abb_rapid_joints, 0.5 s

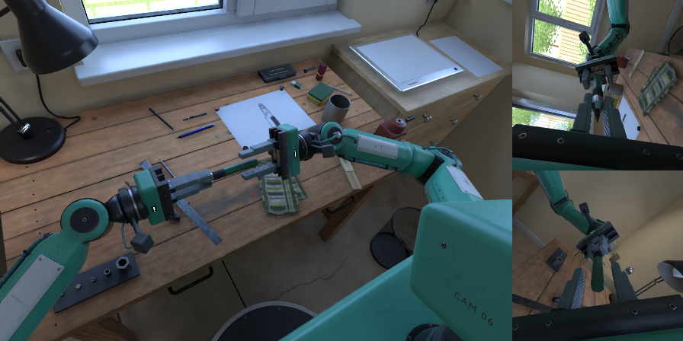R joints 52 50 -56 126 -51 27 -114, 452 -14 220, 1 100 0, 50 0 86, 38. L joints 44 57 -46 126 140 -36 32, 453 80 220, 0 -100 0, -8 0 -100, 15. Torso joints 477. Base. Camera 158 205 699, 46 -39 -80, -48 -87 14
T_ROB_R: MoveAbsJ [51.7,49.7,-56.4,126.3,-50.8,27.3,-114.1], vmax, fine, tool0;
T_ROB_R: g_MoveTo 38.2;
T_ROB_L: MoveAbsJ [43.8,57.1,-46.2,125.9,139.6,-35.8,31.8], vmax, fine, tool0;
T_ROB_L: g_MoveTo 15.5;
Set_torso [477.1];
Set_base [0.0,0.0,0.0];

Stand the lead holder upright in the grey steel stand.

T_ROB_R: MoveAbsJ [42.9,57.6,-44.9,126.0,-39.6,36.4,-123.2], vmax, fine, tool0;
T_ROB_R: g_MoveTo 46.2;
T_ROB_L: MoveAbsJ [44.5,57.4,-47.1,125.9,140.4,-35.4,31.1], vmax, fine, tool0;
T_ROB_L: g_MoveTo 0.0;
Set_base [-0.1,0.0,0.0];
